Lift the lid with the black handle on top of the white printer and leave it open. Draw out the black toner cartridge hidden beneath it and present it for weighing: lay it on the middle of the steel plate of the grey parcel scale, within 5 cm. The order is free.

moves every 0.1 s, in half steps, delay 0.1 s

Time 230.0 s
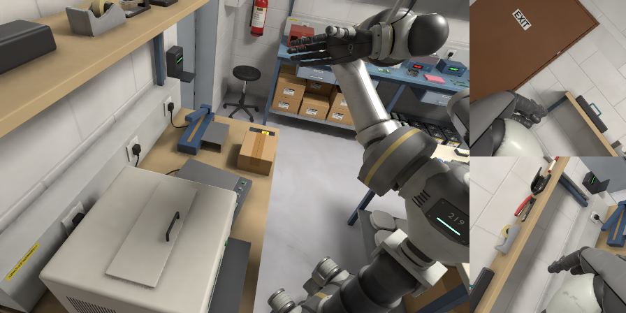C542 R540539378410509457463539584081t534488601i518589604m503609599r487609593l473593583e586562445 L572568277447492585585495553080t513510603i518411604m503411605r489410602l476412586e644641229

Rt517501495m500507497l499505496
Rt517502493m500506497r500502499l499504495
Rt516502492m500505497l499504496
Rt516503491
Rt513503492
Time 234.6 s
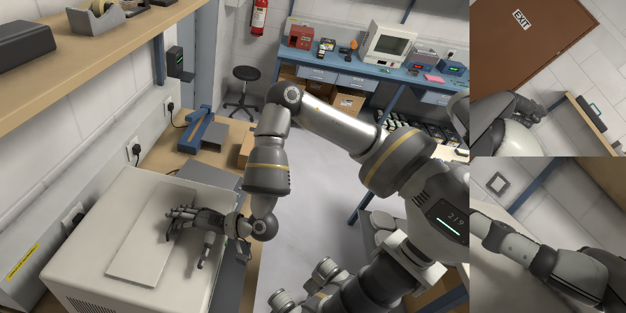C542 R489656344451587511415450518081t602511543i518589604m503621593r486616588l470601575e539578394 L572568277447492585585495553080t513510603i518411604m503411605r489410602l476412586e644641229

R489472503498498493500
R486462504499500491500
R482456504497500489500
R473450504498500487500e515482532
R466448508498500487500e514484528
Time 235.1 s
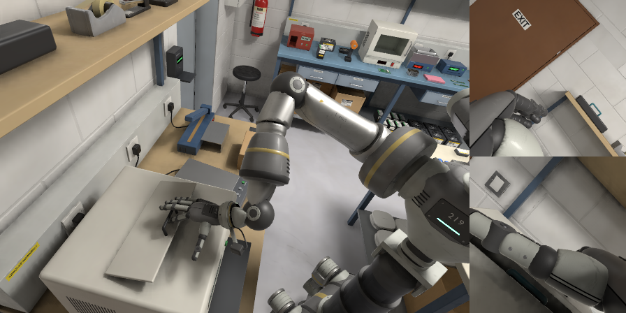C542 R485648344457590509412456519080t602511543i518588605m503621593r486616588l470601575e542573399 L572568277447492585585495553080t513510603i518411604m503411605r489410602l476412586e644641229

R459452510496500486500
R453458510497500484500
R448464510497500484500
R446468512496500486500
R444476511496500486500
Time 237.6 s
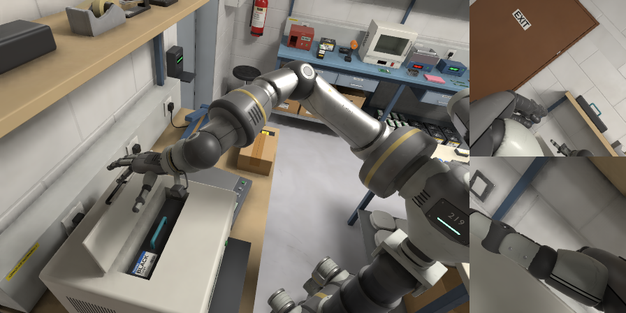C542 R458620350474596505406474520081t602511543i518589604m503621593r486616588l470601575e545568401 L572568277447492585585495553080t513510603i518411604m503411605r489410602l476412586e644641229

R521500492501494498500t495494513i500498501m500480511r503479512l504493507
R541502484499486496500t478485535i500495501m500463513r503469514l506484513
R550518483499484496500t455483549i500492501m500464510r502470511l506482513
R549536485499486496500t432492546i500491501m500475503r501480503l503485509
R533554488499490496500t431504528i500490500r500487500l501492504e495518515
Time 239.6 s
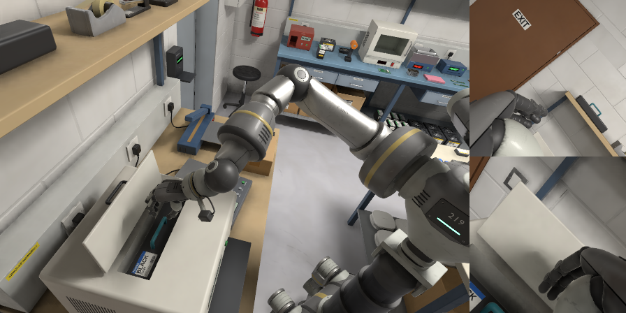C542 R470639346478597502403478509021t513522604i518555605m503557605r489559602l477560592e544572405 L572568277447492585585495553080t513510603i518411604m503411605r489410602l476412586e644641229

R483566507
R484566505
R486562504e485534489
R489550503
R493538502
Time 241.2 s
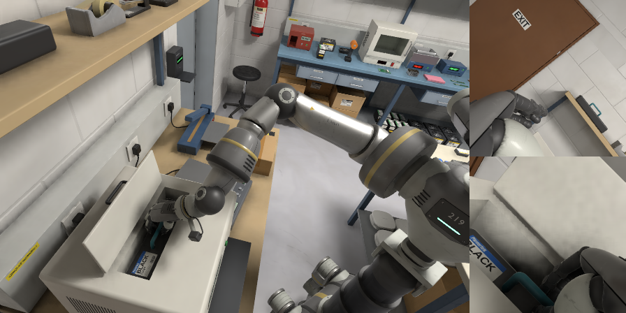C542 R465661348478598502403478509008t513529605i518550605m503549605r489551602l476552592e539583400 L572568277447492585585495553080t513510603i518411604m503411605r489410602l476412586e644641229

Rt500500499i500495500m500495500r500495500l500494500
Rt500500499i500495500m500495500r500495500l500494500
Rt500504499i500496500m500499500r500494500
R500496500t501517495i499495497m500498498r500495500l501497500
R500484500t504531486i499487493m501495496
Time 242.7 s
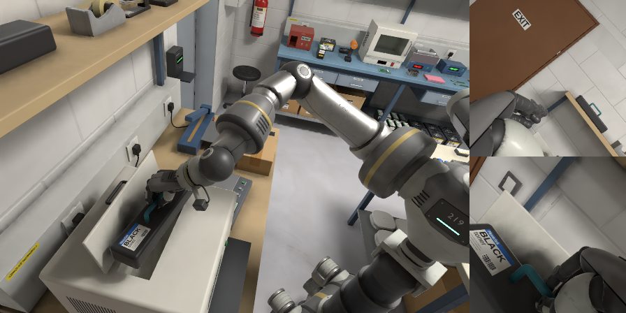C542 R468630347478598502403478508000t514538603i518545605m503539603r490539601l477541591e545570406 L572568277447492585585495553080t513510603i518411604m503411605r489410602l476412586e644641229

hold
hold
hold
R510494516
R518494533
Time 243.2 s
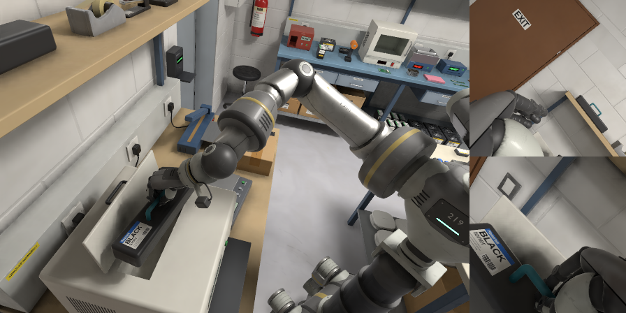C542 R469629347478598502403478509000t514538603i518545604m503539602r490539601l477541591e546569407 L572568277447492585585495553080t513510603i518411604m503411605r489410602l476412586e644641229

R527494553
R532494563
R532496576t503532479i498478488m501497498e531532586
R532496587
R530498594500502500500
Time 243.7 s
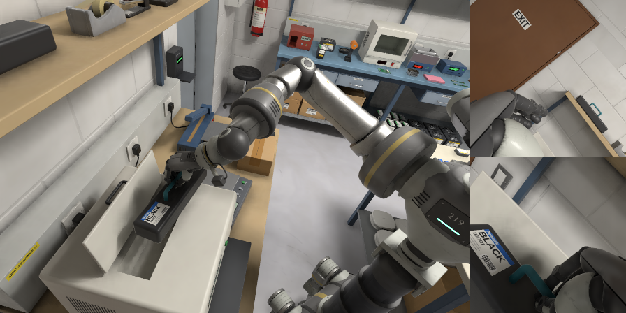C542 R476629364478597502403478509000t514538603i518545604m503539603r490539601l477541591e552573423 L572568277447492585585495552080t513510603i518411604m503411605r489410602l476412586e644641229

R526498595500504500500
R520496591500504500500
R517496588502504501500
R516498585e531676540
R517500590500504500500e533672515
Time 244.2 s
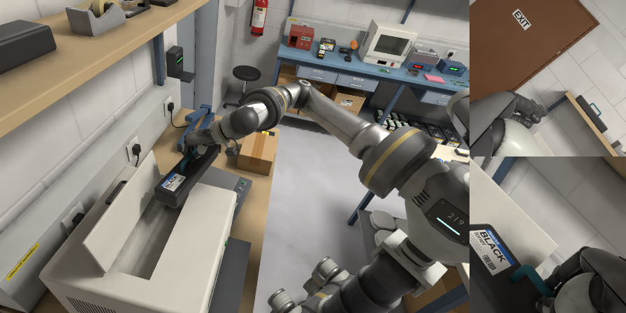C542 R482629389477597502403477511000t514538603i517545605m503540603r490538601l477541591e564599446 L572568277447492585585495552080t513510603i518411604m503411605r489410602l476412586e644641229

R517500602501506498500t502532479e540634505
R519494603e540596501
R519498601502504501500e538570500
R517500601502506501500
R517512596502506501500
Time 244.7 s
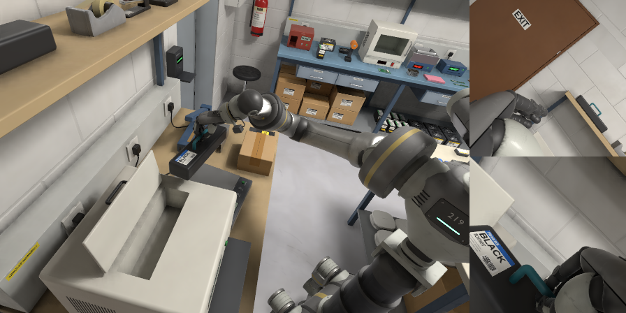C542 R487630416478597503404478515000t514538603i517545605m503540603r490538601l477541591e574635448 L572568277447492585585495552080t513510603i518411604m503411605r489410602l476412586e644641229

R516532585
R512558561500504500500e550534508
R508578534e551526511
R504590514502502501500e548516514
R501594503e541514509
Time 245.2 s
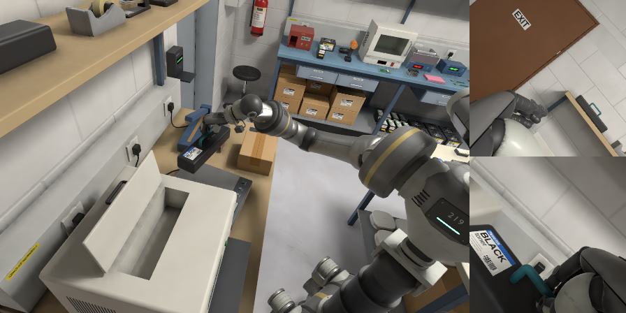C542 R490646434478597504404477518000t514538603i517545605m503540602r490538601l477541591e587646449 L572568277447492585585495553080t513510603i518411604m503411605r489410602l476412586e644641229

R500596500500502500500
R503596499
R503592499500502500500
R501584498t501531480i498477487m501497499l500498499
R501570498e514528484
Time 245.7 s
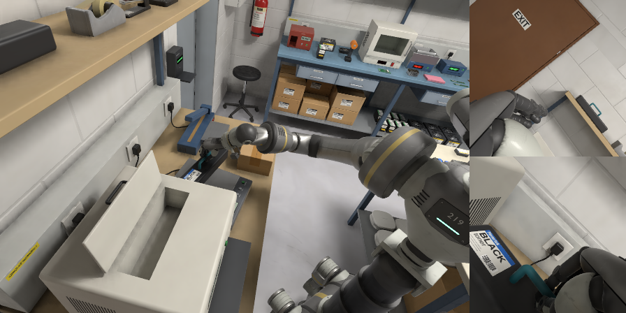C542 R490673434478598505405478520000t514538603i517545605m503540603r490538601l477541591e596653448 L572568277447492585585495553080t513510603i518411604m503411605r489410602l476412586e644641229

R503558499
R503548499m500495496l501498500
R501540498
R500532500
R503524499
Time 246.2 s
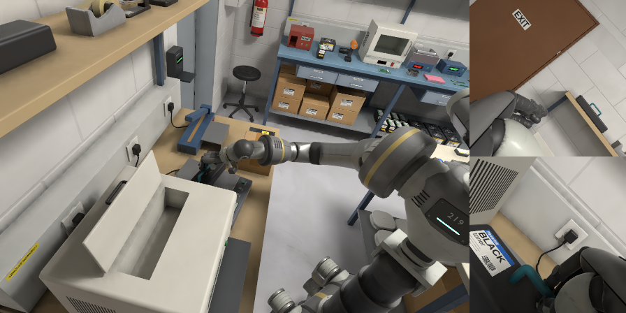C542 R490689434478597505405478520000t513538603i518545605m504539602r490538601l476541591e599658445 L572568277447492585585495553080t513510603i518411604m503411605r489410602l476412586e644641229

R502512501
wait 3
Rr500498499l502498499
hold
R503494499
hold
hold
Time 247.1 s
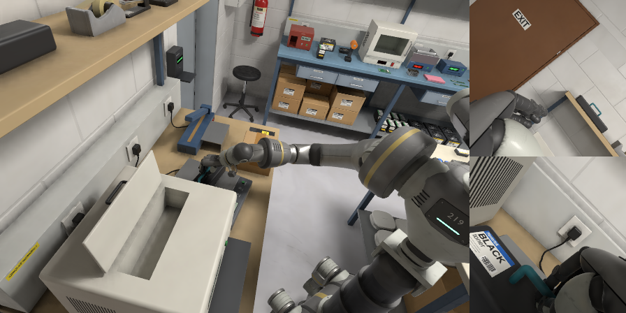C542 R490692434478597505405478520000t513538603i518545605m504539602r490538601l477541592e600659444 L572568277447492585585495553080t513510603i518411604m503411605r489410602l476412586e644641229

R501494498t501528483i498480489l502497499
R500496500t499514494i499490496m500498499r500499500l501499499
R500494500t500499500i501500500m500501500r500501500l500501500
Ri500501500
Rl500501500
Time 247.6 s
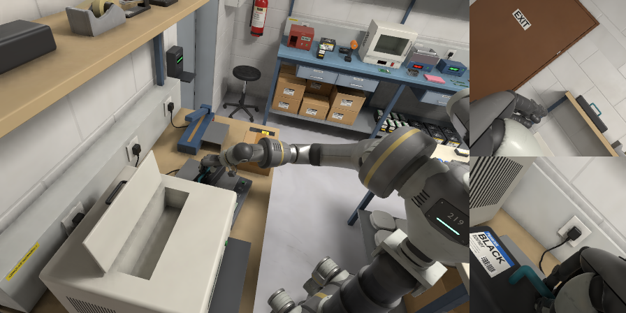C542 R490691434478597504405478520000t514536604i519546605m503540603r489539601l477542591e600659444 L572568277447492585585495553080t513510603i518411604m503411605r489410602l476412586e644641229

R503494499t499501499i500500499m500501499r500501500l500502500
R503492499t499500499i500501499m500502499r500502500l500503500
Rt499495500i500505500m500507500r500506500l500506500
R500492500t499490500i500511500m500512501r500512500l500510500
R500492500t498485500i500514500m500515501r500516500l500514500
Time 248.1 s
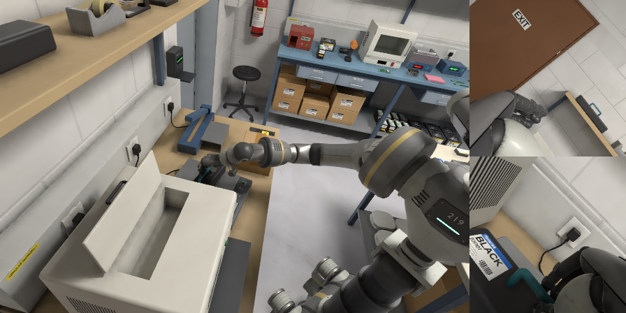C542 R490690434478597504405477520005t514531604i518550605m503546603r489544601l477547591e600659444 L572568277447492585585495553080t513510603i518411604m503411605r489410602l476412586e644641229

R504486501t499481500i500512501m500516502r500516501l500516500
R506476500t500486500i499511500m500513501r500515501l500513500
R507462498t500490500i499510500m500511501r500512501l500513500e501496504
R509450497499502502500t500492500i500510500m500510500r500512500l500512500
R518438497501502504500t500491500i500511500m500511500r500512500l501509500
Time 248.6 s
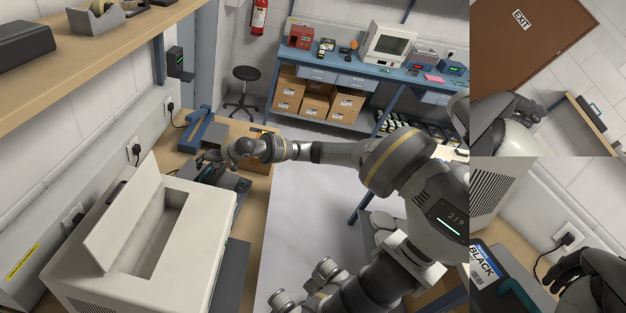C542 R492683433478597505405477520045t512510604i517569605m503567605r489567602l476569592e600658445 L572568277447492585585495553080t513510603i518411604m503411605r489410602l476412586e644641229

R527432496502500507500t500489500i500511500m500511500r500512500l501508498
R529434495503500511500t500489500i500510500m500511500r500512500l500508497
R529440495503500511500t500489500i500508500m500511500r500510500l500507497
R527450494503500509500t500490499i500506499m500510500r500508500l499510495e521504501
R520460496502500507500i500505499r500506500e516506497
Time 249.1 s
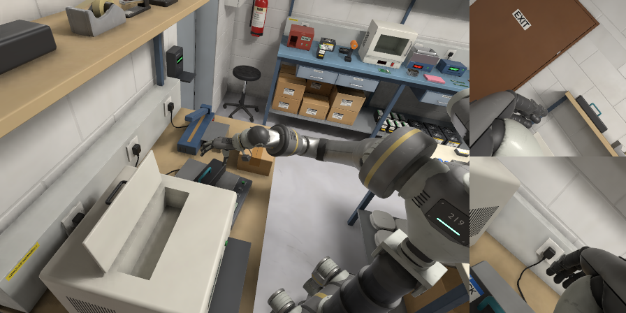C542 R498665432469595507407469520079t512494604i518585605m503585605r489585603l477582589e605656448 L572568277447492585585495553080t513510603i518411604m503411605r489410602l476412586e644641229

R511478497501500504500e509502499
R503492499
hold
hold
hold
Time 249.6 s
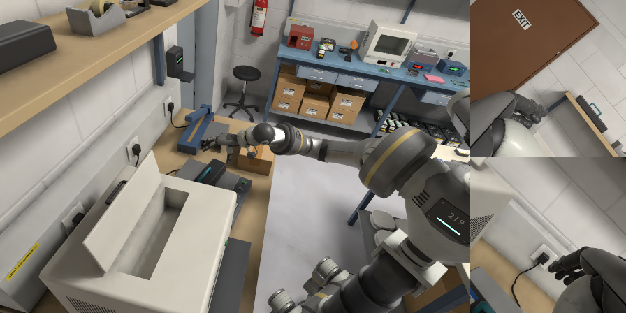C542 R500661432467594507408466520081t512490603i518589604m503589605r489590603l477586587e607656448 L572568277447492585585495553080t513510603i518411604m503411605r489410602l476412586e644641229

hold
R500502500
R498502499
hold
hold
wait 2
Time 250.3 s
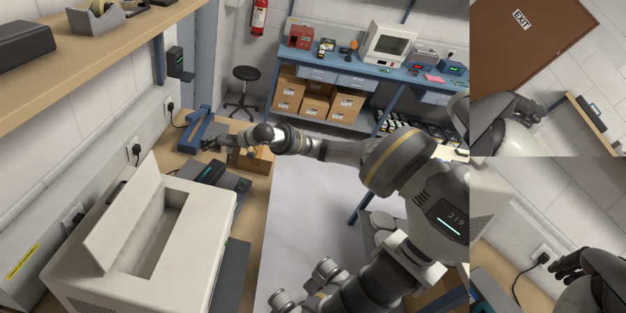C542 R500662432467594507408466520081t512490603i518589604m503589605r489590603l477586587e607656447 L572568277447492585585495553080t513510603i518411604m503411605r489410602l476412586e644641229

hold
hold
hold
hold
hold
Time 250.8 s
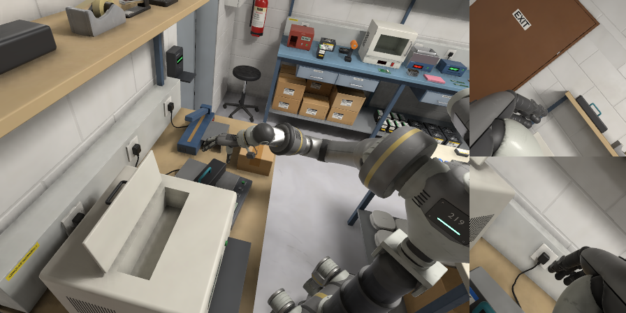C542 R500662432467594507408466520081t512490603i518589604m503589605r489590603l477586587e607656447 L572568277447492585585495553080t513510603i518411604m503411605r489410602l476412586e644641229

done
